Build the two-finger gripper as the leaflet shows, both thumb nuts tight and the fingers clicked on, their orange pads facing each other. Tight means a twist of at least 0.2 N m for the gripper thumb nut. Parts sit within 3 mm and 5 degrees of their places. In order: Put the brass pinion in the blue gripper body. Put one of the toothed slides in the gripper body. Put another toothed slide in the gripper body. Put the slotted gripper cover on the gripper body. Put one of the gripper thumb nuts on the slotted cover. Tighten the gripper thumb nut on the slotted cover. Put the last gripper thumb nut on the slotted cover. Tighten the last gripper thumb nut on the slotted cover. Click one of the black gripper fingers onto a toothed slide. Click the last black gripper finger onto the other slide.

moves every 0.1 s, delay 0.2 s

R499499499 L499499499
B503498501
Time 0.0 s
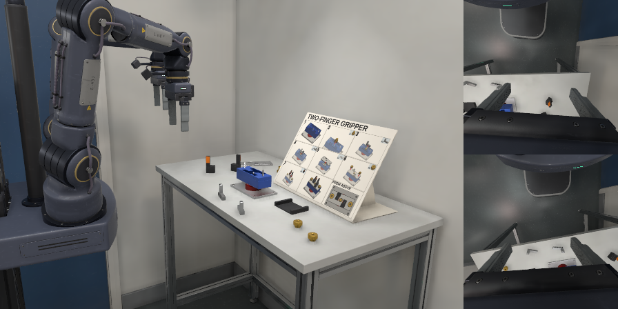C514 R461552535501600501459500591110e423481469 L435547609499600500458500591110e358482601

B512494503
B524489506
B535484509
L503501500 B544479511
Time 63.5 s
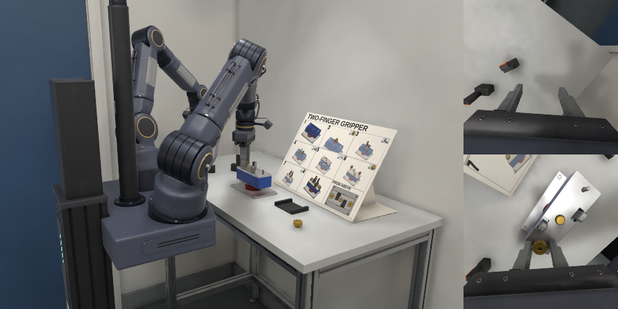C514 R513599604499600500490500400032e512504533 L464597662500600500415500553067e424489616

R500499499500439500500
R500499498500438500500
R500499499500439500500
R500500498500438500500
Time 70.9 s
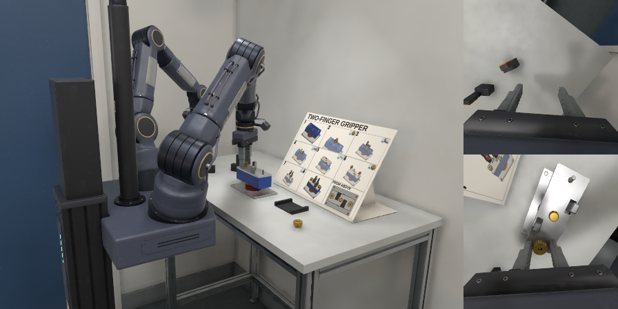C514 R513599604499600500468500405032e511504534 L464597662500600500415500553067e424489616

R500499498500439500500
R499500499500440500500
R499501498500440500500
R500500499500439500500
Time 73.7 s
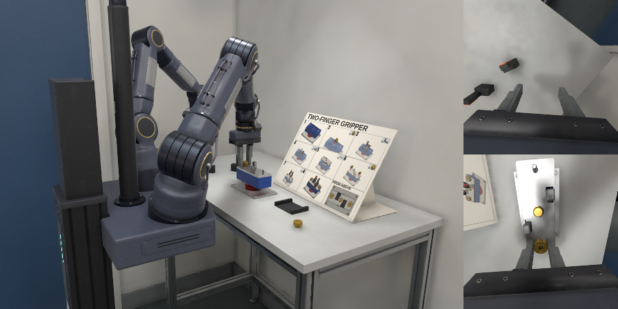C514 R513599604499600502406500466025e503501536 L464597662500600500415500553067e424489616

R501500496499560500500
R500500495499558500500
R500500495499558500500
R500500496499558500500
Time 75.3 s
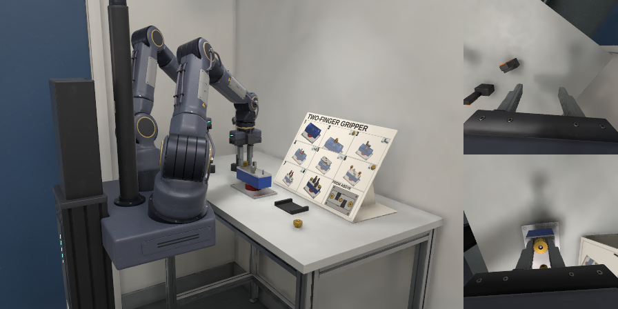C514 R511599603501600499588500547025e473502547 L464597662500600500415500553067e424489616

R500499499500524500500
R500499499500544500500
R500499499500535500500
R500499499500516500500
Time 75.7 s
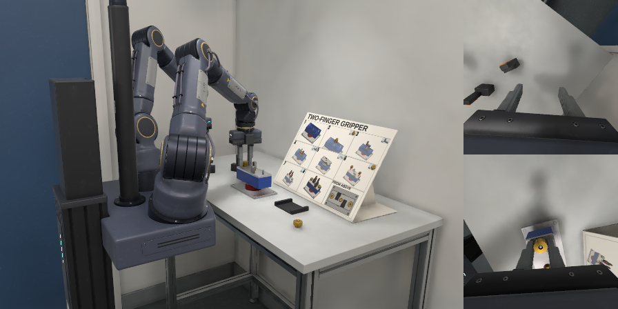C514 R511599603500600499598500519024e471504548 L464597662500600500415500553067e424489616

hold
hold
R500499499500512500500
R500499499500522500515
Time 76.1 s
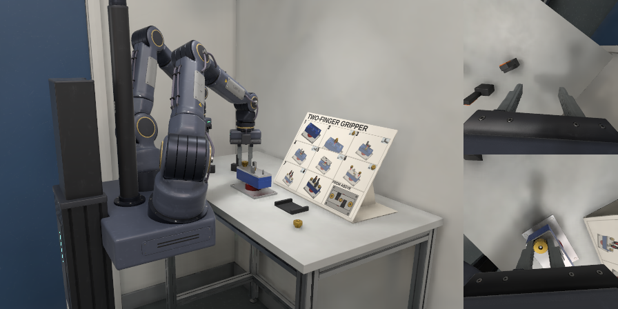C514 R511599604500600499600500506024e469504548 L464597662500600500415500553067e424489616

R500499499500518499507
hold
hold
R500499498
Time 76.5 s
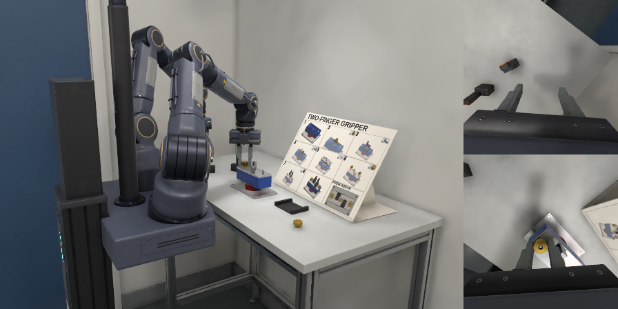C514 R511599604500600499599500485035e467505549 L464597662500600500415500553067e424489616

R500493498
R500486498501499500515
R501482495501491500500
R504482489500481500500
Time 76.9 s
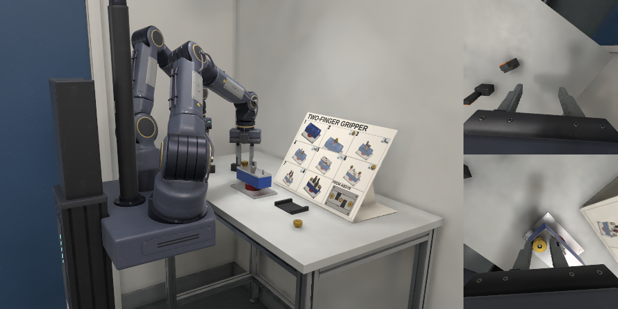C514 R511597604500600499599499485032e467504548 L464597662500600500415500553067e424489616

R510484475500464500500
R515486459500448500500e520472469
R521493444500440500500
R525500438499439500500
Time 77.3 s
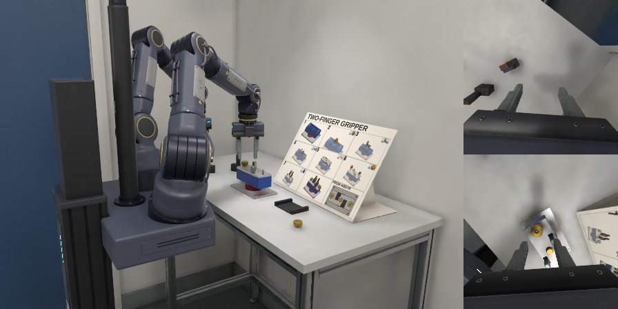C514 R515590594501600500595499532047e472496539 L464597662500600500415500553067e424489616

R527507436499439500500
R527512436500438500500
R526516436500439500500
R526519434499439500500
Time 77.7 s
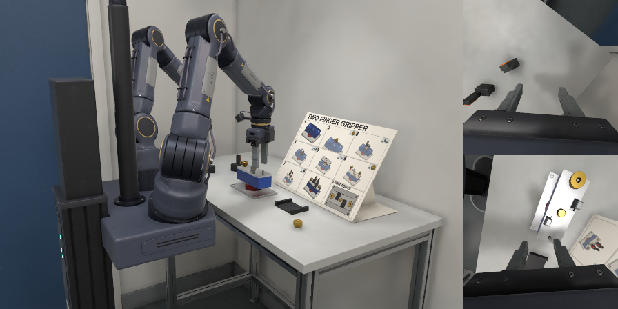C514 R526593567501600500536499593047e487486520 L464597662500600500415500553067e424489616

R527521433499439500500
R526523435500439500500
R526523434500437500500
R525522437500438500500
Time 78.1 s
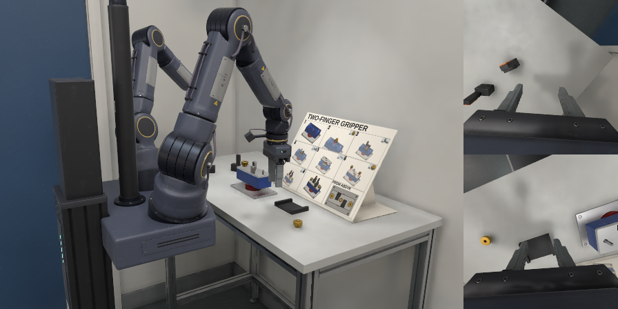C514 R537602540501600501451499587047e502485502 L464597662500600500415500553067e424489616

R523519442500439500500
R519515451500442499500
R512510466499455499500
R506506481499469499500
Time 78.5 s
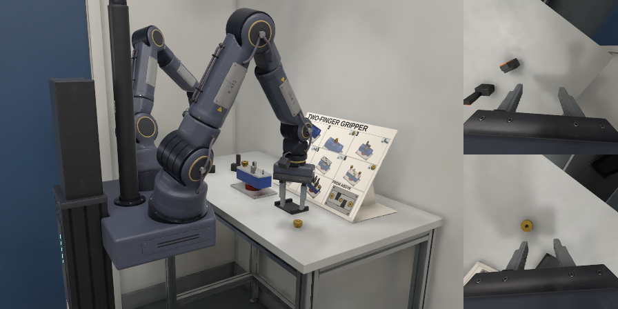C514 R546609519499600502404499529047e510487490 L464597662500600500415500553067e424489616

R502503493500485500500
R500500498500495500500
R499499499
hold
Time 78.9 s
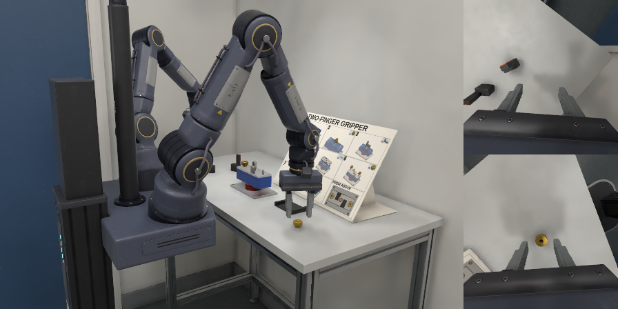C514 R549612512499600501400499491047e514489484 L464597662500600500415500553067e424489616

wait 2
R499500500
hold
R499500500
hold
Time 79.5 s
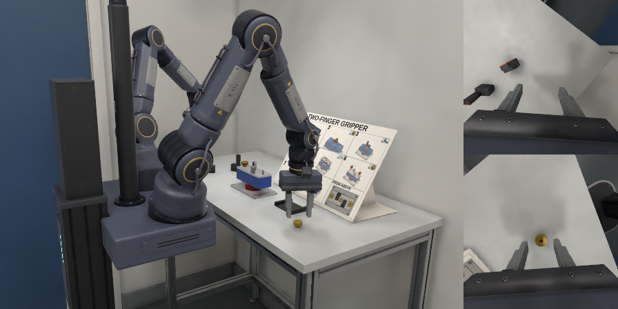C514 R549612512500600501400500491047e514489484 L464597662500600500415500553067e424489616

hold
R499504498
R499508497
R499512497
R500513499
R499511499
